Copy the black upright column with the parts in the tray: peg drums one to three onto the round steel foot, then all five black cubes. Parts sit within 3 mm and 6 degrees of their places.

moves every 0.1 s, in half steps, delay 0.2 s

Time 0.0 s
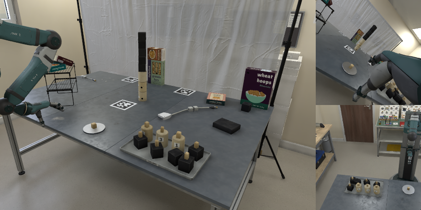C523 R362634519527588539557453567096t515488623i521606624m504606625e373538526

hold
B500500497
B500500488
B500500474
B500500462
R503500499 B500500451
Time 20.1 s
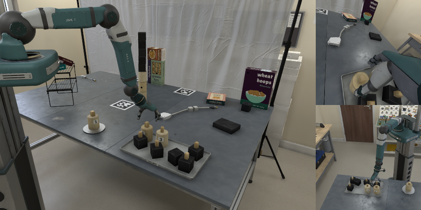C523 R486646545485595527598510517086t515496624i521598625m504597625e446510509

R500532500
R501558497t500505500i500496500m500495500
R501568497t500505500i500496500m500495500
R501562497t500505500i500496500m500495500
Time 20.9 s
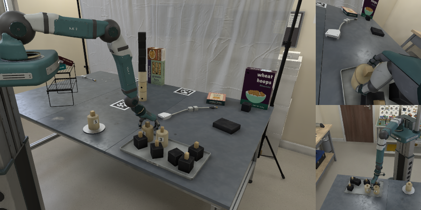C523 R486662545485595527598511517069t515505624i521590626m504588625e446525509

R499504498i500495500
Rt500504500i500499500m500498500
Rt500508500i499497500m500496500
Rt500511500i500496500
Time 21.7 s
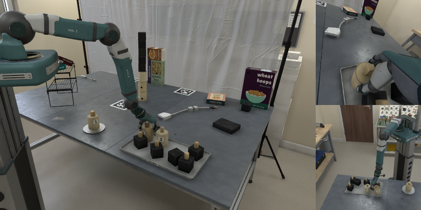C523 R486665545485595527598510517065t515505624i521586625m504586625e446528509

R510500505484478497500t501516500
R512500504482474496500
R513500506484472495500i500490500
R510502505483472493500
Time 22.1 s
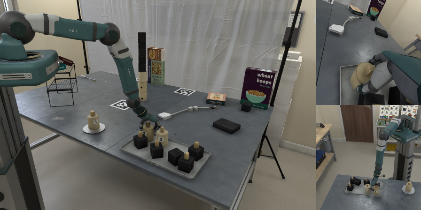C523 R487665545484597520596511525064t515505624i521585625m504584625e446528509

R508502504485472492500
R503504503485472492500
R499504503485472492500
R496504501487472492500
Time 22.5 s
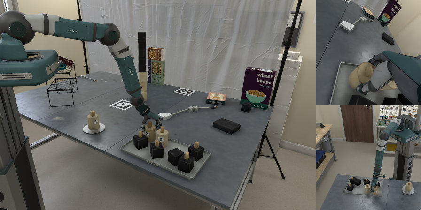C523 R490665546487599503588510546064t515505625i521585625m504584625e446528509

R496504501487472492500
R496504501487472492500
R494504502486470490500
R494504502488470489500
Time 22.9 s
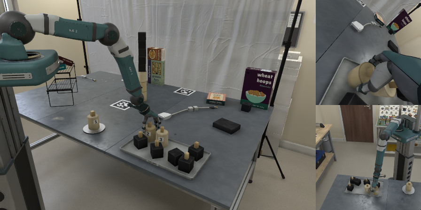C523 R490665546495599491577510562064t516506625i522585625m504584625e445528510

R494504502488472489500
R494504502489472487500
R494504500489474487500
R495504497493482492500
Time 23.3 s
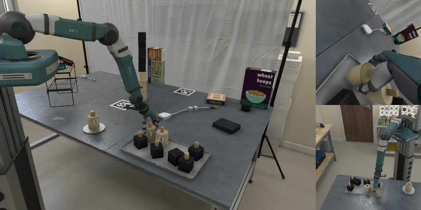C523 R489665547506598482563510577064t516506625i521585625m504584625e444528512

R497498499496490495500
R497480499497494499500
R499458498
R496434499t499515499
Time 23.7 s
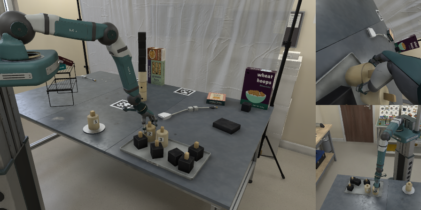C523 R489664546515597479554510584064t516506625i522585625m504584625e444528512

R488418502500498500500
R472412509500496500500
R451416516501494502500
R427432520501490502500
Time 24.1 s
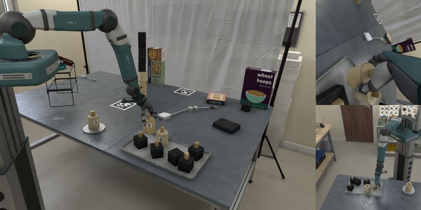C523 R487649547516596479552510585064t515506624i522585625m504584625e443514513

R409450524501486502500
R403468530501484502500
R400478535501482502500
R398482536501482504500
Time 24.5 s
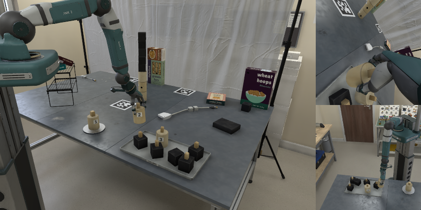C523 R470636552517597481545510589064t515506624i522585625m504584625e436498517

R395482533501482504500
R393482533501480504500
R394484535501480504500
R394486537501480504500
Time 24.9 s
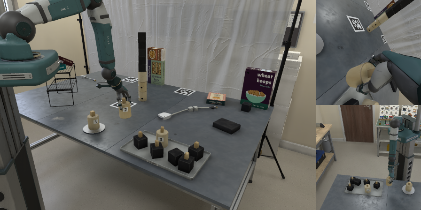C523 R449632559518597484532509594064t515506624i522585625m504584625e426491525

R394488537501478504500
R396488535501478502500
R397486532501478502500
R404488530501480502500
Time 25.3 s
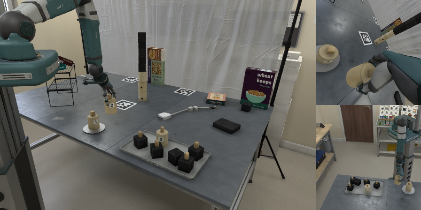C523 R426629567518598488516509598064t515506624i522585625m504584625e412488532

R415492530501482502500
R430498523499484503500t501515500m501495500
R443500519501488502500
R454504513501490502500
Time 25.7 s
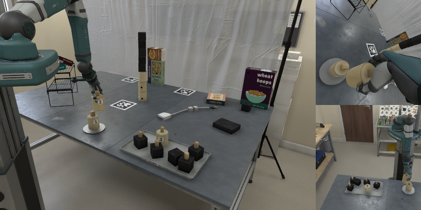C523 R408627573519598491501509600064t515506624i522585625m504584625e399485536

R465508509500492500500
R477512506500494500500
R484512503
R492508501
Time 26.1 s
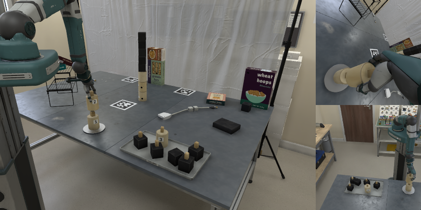C523 R399629576519598492494509599064t515506625i522585625m504584626e392487539

hold
R498498501
hold
R500498500500500500500t502515499i498489499
hold
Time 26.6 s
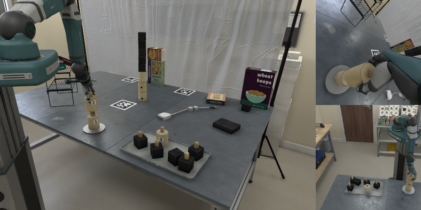C523 R398631576518598492493509599064t515506625i522585625m504584626e391488540

R500500500t502513499i499491499m500496499
R500506500t500512500i499492500
R500510500t500511500i499493500
R500510500m501497500
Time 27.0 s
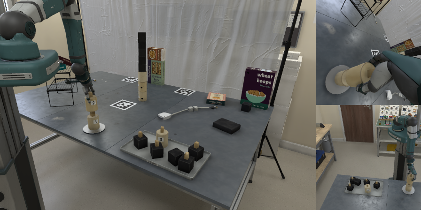C523 R398631576518598492493509599064t516506624i521585625m504584625e391488540

R500508500
R502508499t499510500
R502510499
R502510499
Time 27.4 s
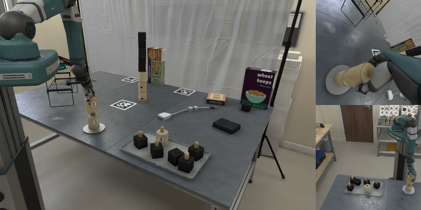C523 R398633576518598492493509599064t516506624i521586625m504584626e391491540

R502508499
R502508499
R502510499
R502512499
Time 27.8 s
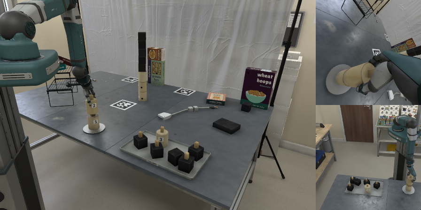C523 R398635576519598492493509599064t515506624i521585625m504584626e392493541

R502512499
R500510500
R500510500
R502510499
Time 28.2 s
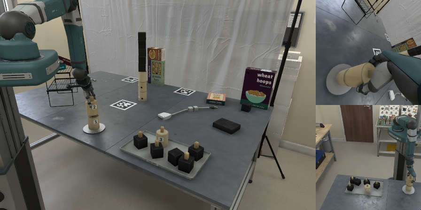C523 R398638576519598492493509599064t515506624i521585625m504585626e392495542

R502510499
R500512500
R500512500t501510500i500493500
R502508499
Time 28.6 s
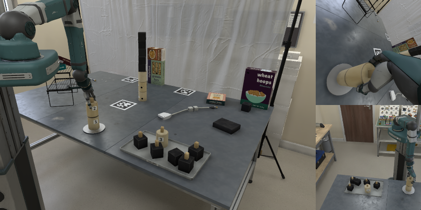C523 R398640576519598492493509599064t515505624i521585625m504584626e392497542

hold
Rt501511500m500498500
hold
Rt501510500i499495500
R502504499t500504500i500498500m500499500
Rt500499500i500501500m500501500
R502504499t500498500i500503500m500503500
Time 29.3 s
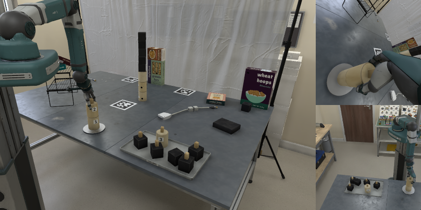C523 R398641576519598492493509599065t515505624i521585625m504584626e392499543

Rt500496500i500505500m500505500
Rt500489500i500512500m500513500
Rt500492500i500510500m500511500
Rt500497500
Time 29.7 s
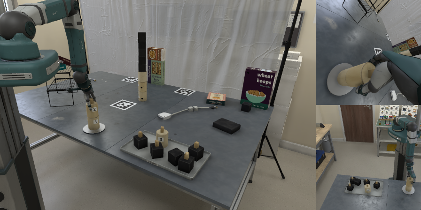C523 R398642576519598492493509599073t515501624i521589626m504588626e392499543

R500498500i500501500m500501500
R500482500t500504501i500497501m500498500
R499460498t500501500i500499500m500500499
R505440496500502500500t500504501i500498501m500499500
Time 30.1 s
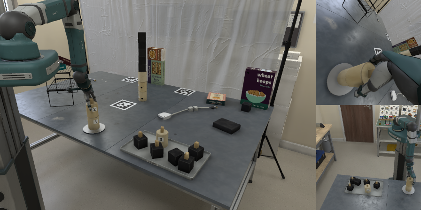C523 R398642576519598492493509599087t515496625i521598626m504597626e392499543

R515426493500504500500t500508501i500496500m500498500
R537422486501512502500t500499499i500501499m500501500
R562428477499520503500
R582456468499528504500
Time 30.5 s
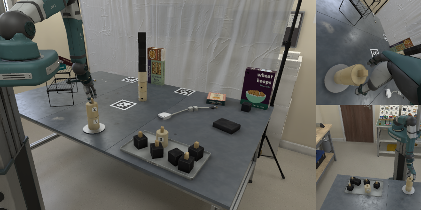C523 R399630575519598492495509599081t515500625i521595626m504596625e392488539

R596488464499532504500
R603510462501534504500t500499500
R605520461502536506500
R604524459502536506500
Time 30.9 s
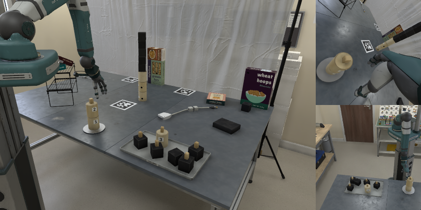C523 R418620568513599489517509598086t515497624i521597625m504597625e402478532

R604526459502536506500
R603526460502536506500
R600526458504536505500
R602526458504536505500
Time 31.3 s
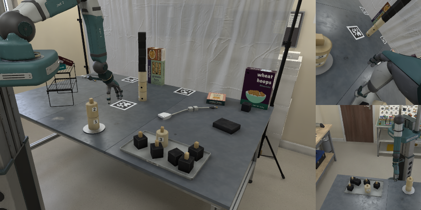C523 R439626560505599488543509590086t515496624i521597625m504597625e417483527

R603526455504536505500
R603528455504534505500
R604528457504534505500
R604526457505532503500
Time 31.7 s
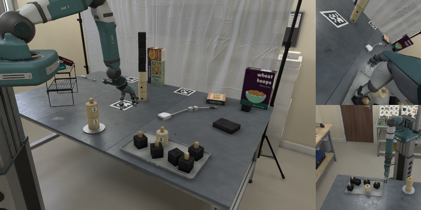C523 R460632552497599490565509575086t515496624i521597625m504597625e431490520

R601522456505530503500
R601522454503530503500
R601526454503528503500
R589526458503524501500
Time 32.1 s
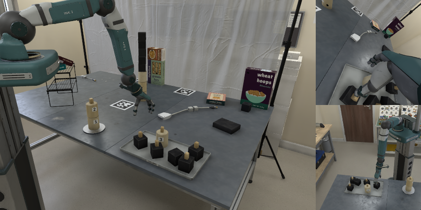C523 R482637543491599495581510558086t515496624i521597625m504597625e442497511

R577524464503520501500
R562522471502516499500
R551518475502512499500
R540516480502508499500
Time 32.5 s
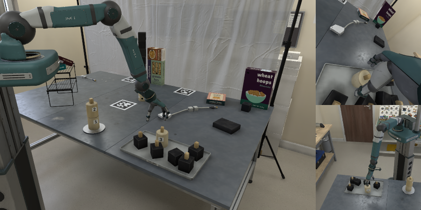C523 R500643535488599499590511543086t515496624i521597625m504597625e449506503

R533514485502506499500
R520510489
hold
R501500497500500500500
